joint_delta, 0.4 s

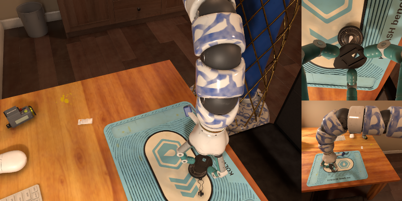R joints 16 29 -22 0 -1 -30 -85, 875 37 58, 0 0 -100, -39 92 0, 42, tips 0 -29 133, 25 14 133, -25 15 133. Torso joints 504. Camera 1273 76 671, -64 -30 -71, -42 91 -1

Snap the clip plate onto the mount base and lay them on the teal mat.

R511497497492493514497485t500507497i492495496m508495496
